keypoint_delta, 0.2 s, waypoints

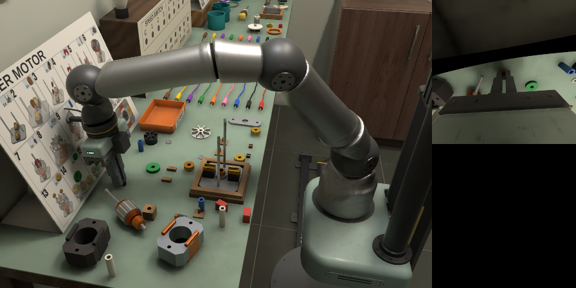R -212 578 682, 14 99 -4, 28 0 96, 7. Camera 597, 0 58 81, 100 0 0

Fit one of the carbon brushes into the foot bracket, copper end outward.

R555468502500500504498500495
